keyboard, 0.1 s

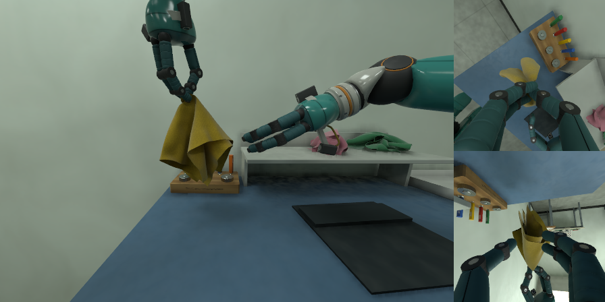R 54 38 303, -89 43 17, -18 0 -98, 40, tips 0 -29 145, 12 28 146, -12 28 147. L -87 -53 326, 7 98 21, 59 -21 78, 0, tips 0 7 144, 12 5 143, -12 -3 146. Base. Head 0 11. Camera 1088, 0 20 98, 100 0 0

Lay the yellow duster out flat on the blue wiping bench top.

R> a1 r1 s1 e1 x1 L> q4 l1
